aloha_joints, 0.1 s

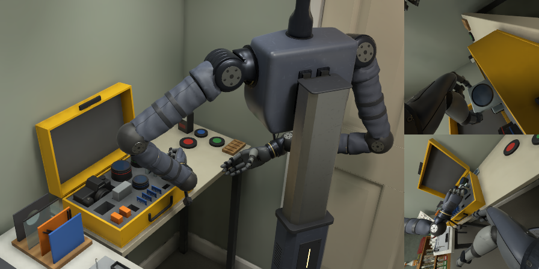R joints -18 20 -45 105 72 -37 27, 174 112 161, -51 86 -9, 78 42 -46, 96, tips 15 -12 123, 21 106 124, 4 106 125, -13 107 122, -28 104 102. L joints -4 62 -76 104 -86 -69 53, 337 333 134, 82 54 -19, -55 84 1, 44, tips 14 -6 125, 15 -85 125, 6 -45 63, -10 -43 56, -22 -41 51. Torso joints 879. Base. Camera -1264 837 1290, 79 -32 -53, -36 -93 3
[-0.068, 1.078, -1.320, 1.816, -1.500, -1.208, 0.923, 0.45, 0.014, -0.006, 0.125, 0.015, -0.085, 0.125, 0.006, -0.045, 0.063, -0.010, -0.043, 0.056, -0.022, -0.041, 0.051, -0.317, 0.351, -0.782, 1.834, 1.265, -0.651, 0.472, 1.00, 0.015, -0.012, 0.123, 0.021, 0.106, 0.124, 0.004, 0.106, 0.125, -0.013, 0.107, 0.122, -0.028, 0.104, 0.102, 0.879, 0.000, 0.000, 0.000]

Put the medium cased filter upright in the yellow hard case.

[-0.066, 1.064, -1.321, 1.795, -1.505, -1.206, 0.931, 0.30, 0.016, -0.040, 0.119, 0.018, -0.052, 0.119, 0.006, -0.045, 0.063, -0.010, -0.043, 0.056, -0.021, -0.041, 0.052, -0.317, 0.351, -0.782, 1.834, 1.265, -0.651, 0.472, 1.00, 0.015, -0.012, 0.123, 0.021, 0.106, 0.124, 0.004, 0.106, 0.125, -0.013, 0.107, 0.122, -0.028, 0.104, 0.102, 0.879, 0.000, 0.000, 0.000]
